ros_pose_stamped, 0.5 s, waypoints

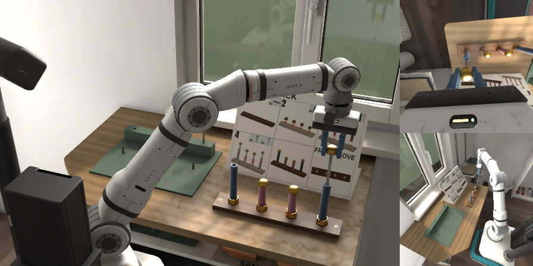R 392 -508 265, 0 0 -100, 1 100 0, 29. Base. Camera -860 -609 1038, 81 31 -51, 35 -94 -1
pose: {position: {x: 0.3921, y: -0.5079, z: 0.2651}, orientation: {x: -0.005, y: -1.000, z: 0.000, w: 0.001}}
gripper: {position: 0.0291}
base: {forward: 0.0000, left: 0.0000, turn_left: 0.000}

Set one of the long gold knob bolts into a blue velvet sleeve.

pose: {position: {x: 0.3917, y: -0.5065, z: 0.2531}, orientation: {x: -0.006, y: -1.000, z: -0.002, w: -0.001}}
gripper: {position: 0.0001}
